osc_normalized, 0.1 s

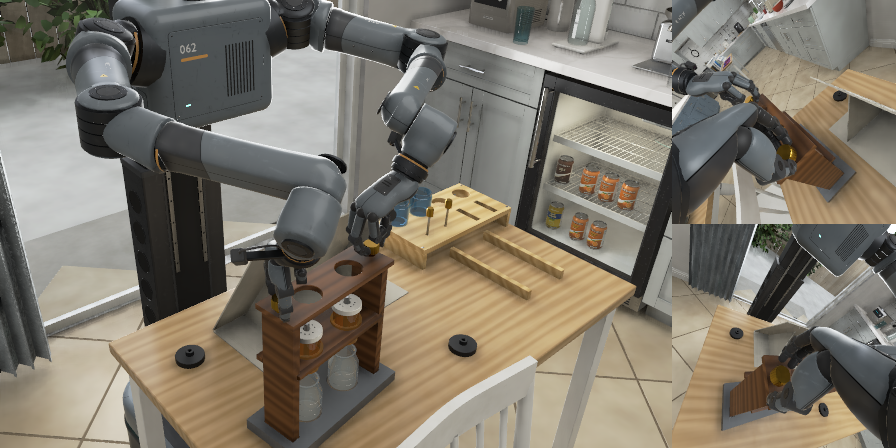R 590 -198 308, -1 0 -100, -88 48 1, 49, tips 17 14 124, 27 80 125, 6 80 125, -13 40 67. L 554 27 305, 0 0 -100, 10 99 0, 21, tips 16 -27 123, 25 -64 124, 6 -64 124, -14 -43 56. Base. Camera 1259 -703 937, -64 58 -51, 66 75 3

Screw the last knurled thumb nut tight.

[0.000, 0.000, 0.000, 0.000, 0.000, 0.000, -0.03, 0.000, 0.000, 0.000, 0.000, 0.000, 0.000, 0.000, 0.000, 0.000, 0.000, 0.000, 0.000, 0.000, 0.000, 0.000, 0.000, 0.000, 0.000, 0.88, 0.000, 0.000, 0.000, 0.000, 0.000, 0.000, 0.000, 0.000, 0.000, 0.000, 0.000, 0.000, 0.000, 0.000, 0.000]
